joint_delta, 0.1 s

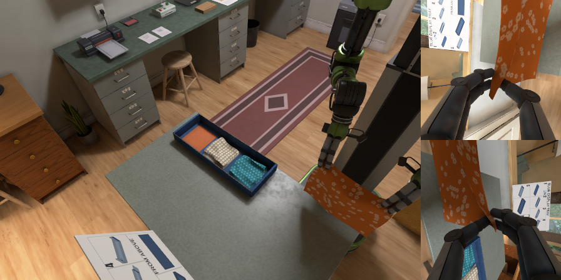R joints -24 -17 133 4 -99 15, 451 -67 247, 80 24 -55, 56 0 83, 0, tips 0 -6 143, 12 7 145, -12 7 145. L joints -7 -20 135 9 -99 -1, 452 138 241, 80 -25 -55, -57 0 -82, 0, tips 0 12 145, 12 -2 146, -12 -1 146. Torso joints 754. Base. Camera 1009 38 950, -41 -49 -77, -71 70 -7

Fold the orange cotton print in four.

R500500500500500500501t500502499i500498500m500498499 Lt500495498i500504498m500506497 B500500500
